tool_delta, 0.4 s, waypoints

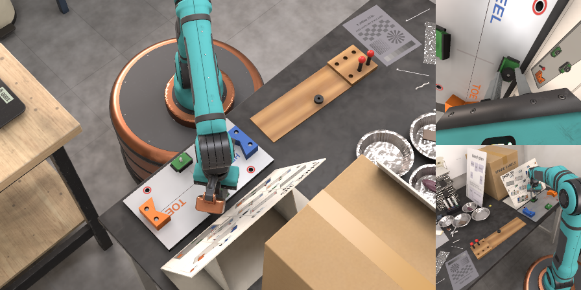R -59 1479 727, -1 100 0, 98 1 -18, 29. Camera 1528, -3 86 51, 100 4 0

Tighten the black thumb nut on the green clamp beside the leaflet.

R500500500500500511493
